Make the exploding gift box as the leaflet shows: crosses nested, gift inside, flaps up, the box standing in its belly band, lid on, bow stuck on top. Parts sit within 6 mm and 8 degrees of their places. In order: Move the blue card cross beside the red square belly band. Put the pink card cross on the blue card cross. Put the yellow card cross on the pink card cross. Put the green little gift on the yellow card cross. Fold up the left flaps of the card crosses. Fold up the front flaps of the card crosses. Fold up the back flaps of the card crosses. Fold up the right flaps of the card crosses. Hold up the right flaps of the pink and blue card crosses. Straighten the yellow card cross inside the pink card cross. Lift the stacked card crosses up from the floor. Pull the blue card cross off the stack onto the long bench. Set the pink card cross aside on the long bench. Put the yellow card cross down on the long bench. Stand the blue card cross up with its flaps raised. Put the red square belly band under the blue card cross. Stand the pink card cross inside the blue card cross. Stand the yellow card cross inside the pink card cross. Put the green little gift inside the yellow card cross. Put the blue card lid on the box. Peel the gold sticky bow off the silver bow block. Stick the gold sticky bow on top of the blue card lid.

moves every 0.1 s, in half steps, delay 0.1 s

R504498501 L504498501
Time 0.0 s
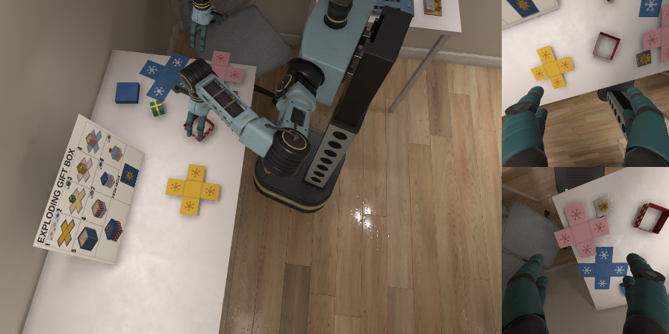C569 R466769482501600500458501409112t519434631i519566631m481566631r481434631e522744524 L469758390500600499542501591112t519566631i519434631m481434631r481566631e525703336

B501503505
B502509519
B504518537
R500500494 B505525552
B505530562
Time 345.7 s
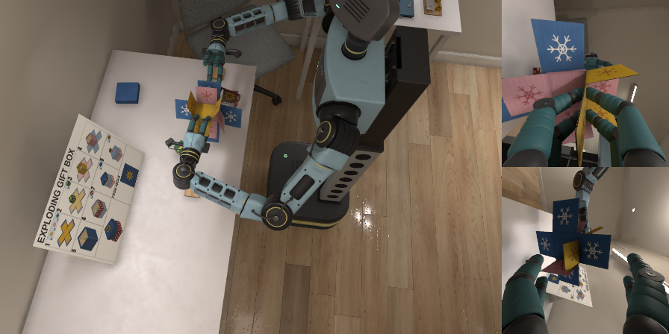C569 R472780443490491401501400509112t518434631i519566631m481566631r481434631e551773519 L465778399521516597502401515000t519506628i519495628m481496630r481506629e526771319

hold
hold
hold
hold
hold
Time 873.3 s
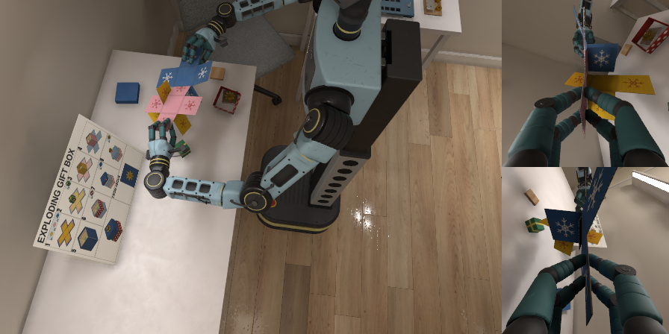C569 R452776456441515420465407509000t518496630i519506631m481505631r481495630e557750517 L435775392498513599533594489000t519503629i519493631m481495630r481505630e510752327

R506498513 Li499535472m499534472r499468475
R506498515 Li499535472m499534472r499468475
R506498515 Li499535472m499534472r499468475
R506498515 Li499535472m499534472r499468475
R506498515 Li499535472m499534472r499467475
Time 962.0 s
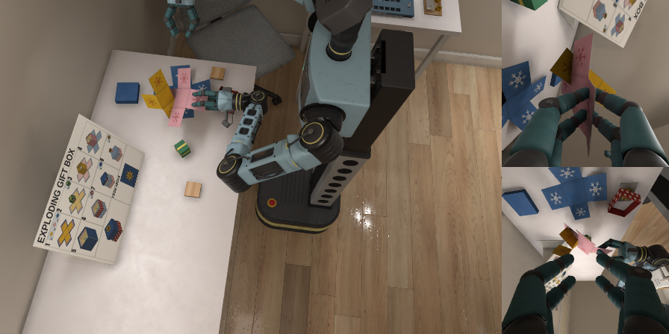C569 R447752467493579439599500489030t519477631i519523631m481523631r481477631e521737518 L458788423402513513484406470000t519511629i519500628m481497630r481507630e495762345

L510506501468508515500
L510504501475506511500
L508502499483504508500
L506500499
hold
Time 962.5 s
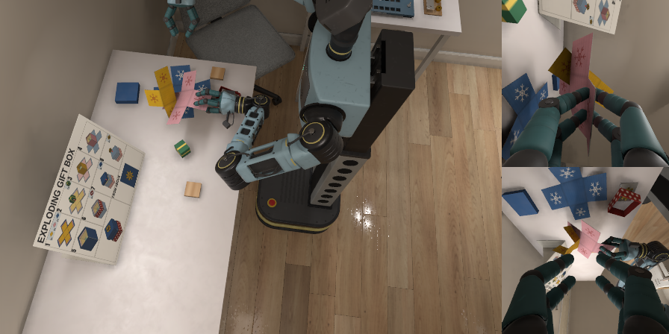C569 R447752467493579439599500489030t519477631i519523631m481523631r481477631e521737518 L460789424402506516493401491000t519511629i519500628m481497630r481507630e494761347

L502498498498500500500
hold
hold
hold
Li499529476m499533473r499464471
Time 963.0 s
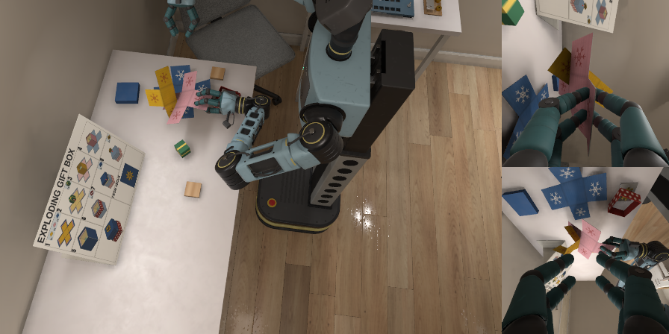C569 R447752467493579439599500489030t519477631i519523631m481523631r481477631e521737518 L460789424402506516493400493000t519511629i519500628m481497630r481507630e493760347

hold
R499498496
R499498496500500502500
hold
hold
L502500498
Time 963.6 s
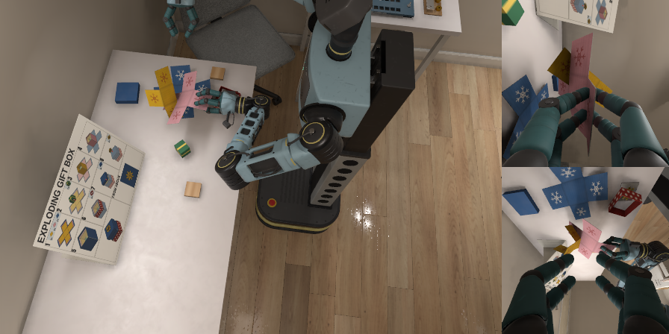C569 R447752467493579439599501489030t519477631i519523631m481523631r481477631e521737518 L460789424402506516493400493000t519511629i519500628m481497630r481507630e493760347

hold
hold
hold
hold
hold
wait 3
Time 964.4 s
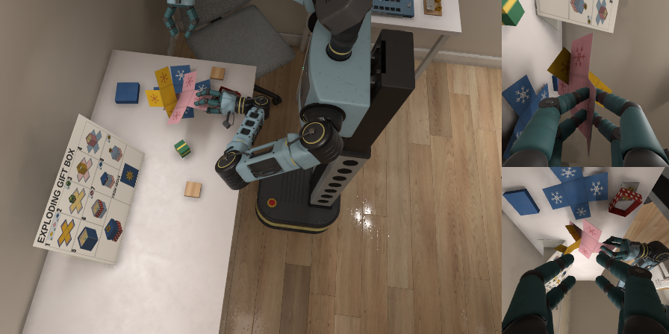C569 R447752467492579439599501489030t519477631i519523631m481523631r481477631e521737518 L460789424402506516493400493000t519511629i519500628m481497630r481507630e493761347

hold
hold
hold
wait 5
R495504491499504496500t500498500i500502500m500502500r500498500
R488512484501510490500
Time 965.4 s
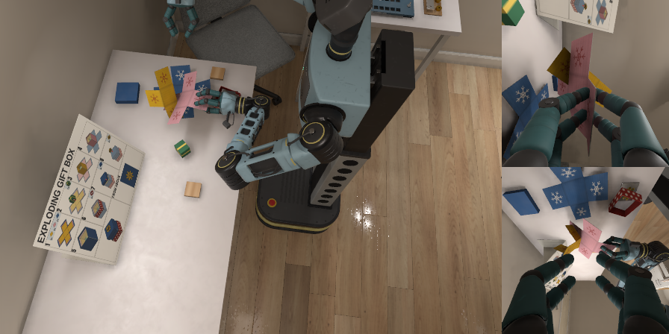C569 R447752467492579439599501489030t519477631i519523631m481523631r481477631e521737518 L460789424402506516493400493000t519511629i519500628m481497630r481507630e493761347

R476522471502518482500
R467528464503524477500
R460534457502528473500
R458534457502528473500
R458534455502530471500 L502498498
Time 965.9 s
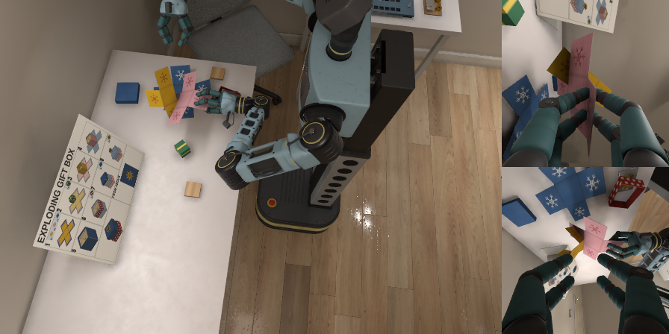C569 R441757461496580440596487475034t519475631i519525631m481525631r481475631e515737513 L460789424401506516493400493000t519511629i519500628m481497630r481507630e493761347

R460532457502530471500 Lt500482491r500463470
R458532457502530471500
R458532457502530473500
R464538455503526475500
R471540453504522481500
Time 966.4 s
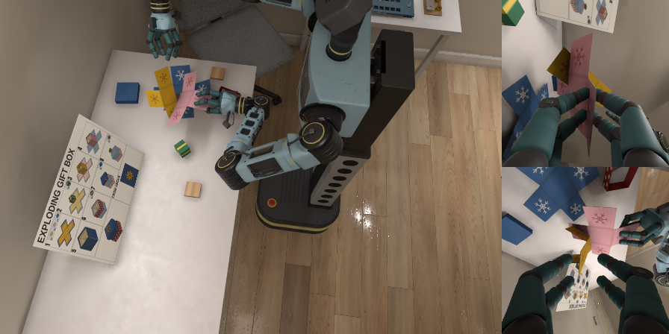C569 R432764453500581441584468456034t519475631i519525631m481525631r481475631e507736501 L460789424401506516493400493000t519511629i519500628m481497630r481507630e493761347

R485546452502514488500
R497548452
R506548455
R511544460
R510534468
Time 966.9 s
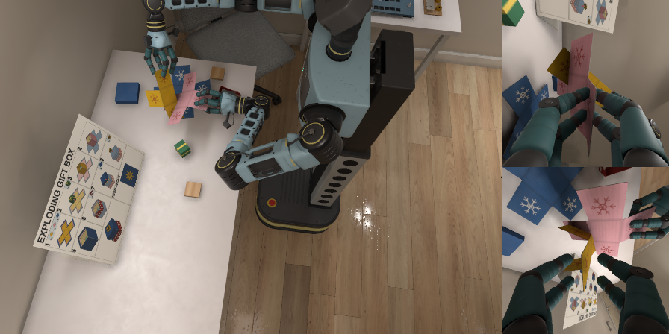C569 R429774443502581442578462450034t519475631i519525631m481525631r481475631e503737492 L460789424402506516493400493000t519511629i519500628m481497630r481507630e493761347

R507526477
R506514485
hold
hold
hold
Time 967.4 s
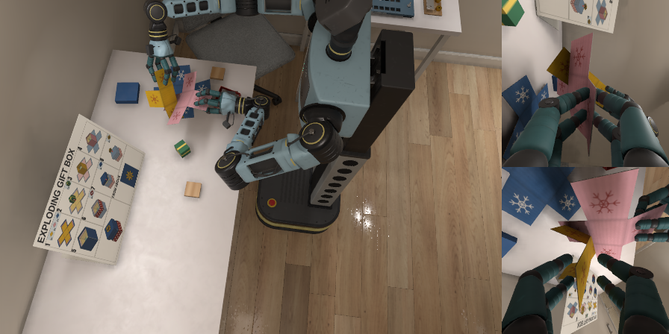C569 R430778440502582442578463450034t519475631i519525631m481525631r481475631e504741491 L460789424402506516493400493000t519511629i519500628m481497630r481507630e493760347

R502498500
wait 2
Rt500502500i500498500m500498500r500503500
Rt500505500i500496500m500495500r500506500
Ri500496500
Rt500505500i500496500m500495500r500506500
Rt500505500i500496500m500495500r500506500
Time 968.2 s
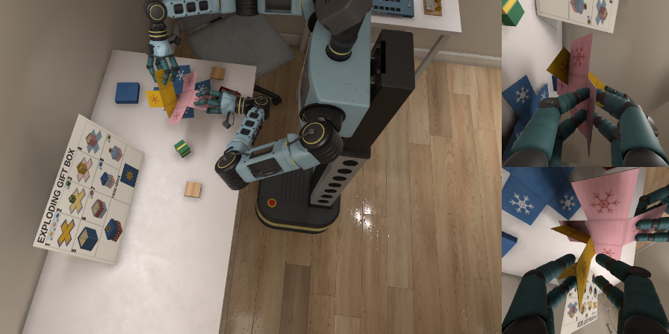C569 R430778440502581442578463450026t519479631i519521631m481521631r481480631e503741491 L460789424402506516493400493000t519511629i519500628m481497630r481507630e493760347

Rt500505500i500496500m500495500r500506500
Rt500505500i500496500m500495500r500506500
Rt500505500i500496500m500495500r500506500
Rt500505500i500496500m500495500r500506500
Rt500505500i500496500m500495500r500506500
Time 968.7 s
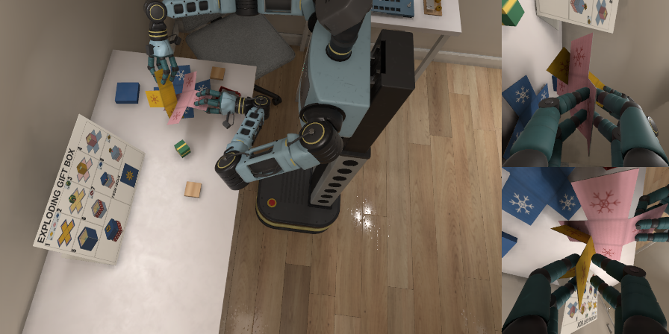C569 R430778440502581442578463450013t519487631i519516631m481514631r481489631e503741491 L460789424402506516493400493000t519511629i519500628m481497630r481507630e493760347

Rt500505500i500496500m500495500r500506500
Rt500505500i500496500m500495500
Rt500505500i500496500m500495500
Rt500501499i500498499m500497499r500504498
Rt500509495i500485493m500483492r500518491
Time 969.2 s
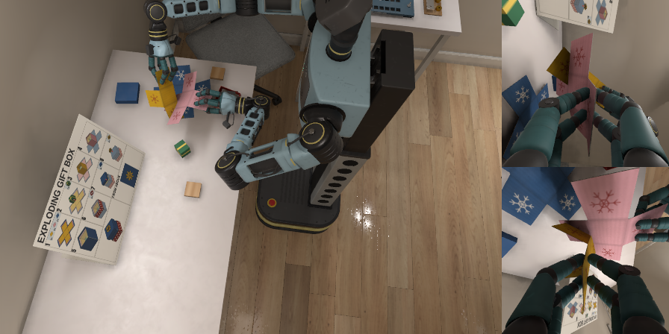C569 R430778440502581442578463450000t519494631i519510631m481509632r481494632e503741491 L460789424402506516493400493000t519511629i519500628m481497630r481507630e493760347

Rt500517489i500474484m500471481r500529480
Rt500521487i500469479m500466475r500534474
hold
Rt500519488i500471480
hold
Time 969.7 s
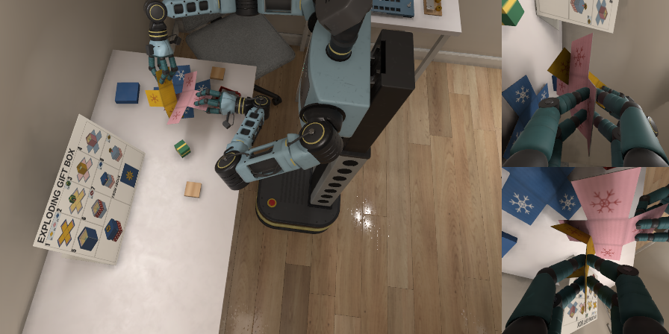C569 R430778440502581442578463450000t519496629i519507629m481507630r481496631e504741491 L460789424402506517493400493000t519511629i519500628m481497630r481507630e493760347

hold
R504498501
hold
hold
L502500498500500500500
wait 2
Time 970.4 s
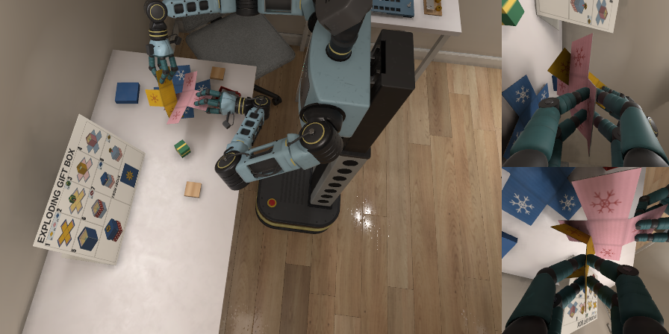C569 R430778440501581442578463450000t519496629i519507629m481507630r481496631e504741491 L460789424402506517493400493000t519511629i519500628m481497630r481507630e493760347

L502498500
hold
hold
R504500499500502500500
R504500501498502500500 Lt500483492i500528477r500463469
R505502505496504501500
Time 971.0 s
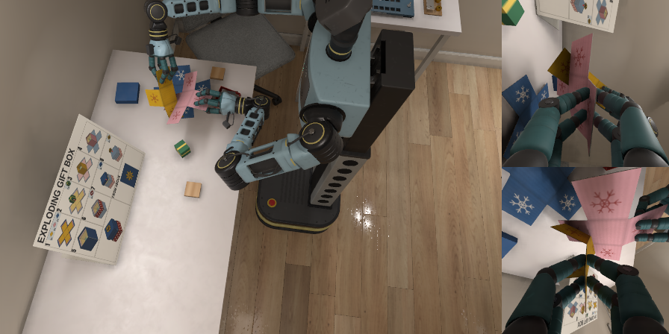C569 R430778440501581442578463449000t519496629i519507629m481507630r481496631e504741491 L460789424402506517493400493000t519511629i519500628m481497630r481507630e493760347

R505500507492504501500
R507500509492506501500
R507500507492506501500
R507500507492506501500t500518489r500533474
R507500507492506503500
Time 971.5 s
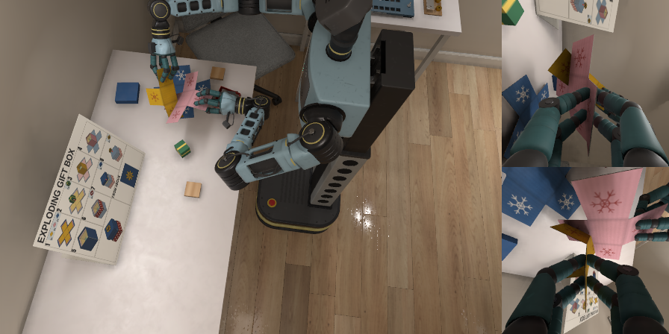C569 R430779442499579438576461448000t519496629i519507629m481507630r481496631e506743494 L460789424402506517493400494000t519511629i519501628m481497630r481507630e493760347

R507502505492504503500
R505502507492504501500
R505502507492506501500
R505502507490506501500
R507504507490506501500
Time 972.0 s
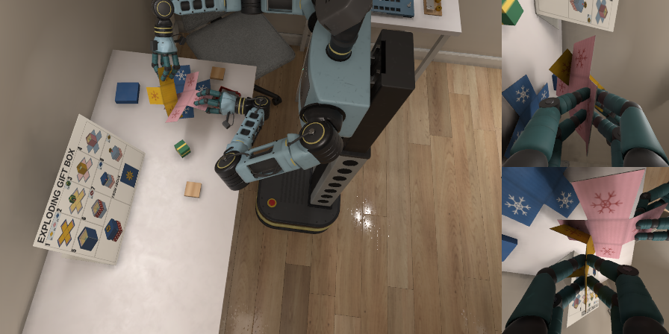C569 R431779443496575434575459448000t519496629i519507629m481507631r481496631e508745497 L460789424402506518493400494000t519512629i519501628m481497630r481507630e493760347

R507502507490506503500 Lt500481491i500527479
R507504507492506503500
R507502505492506503500
R505502505492506501500
R507504505490506501500
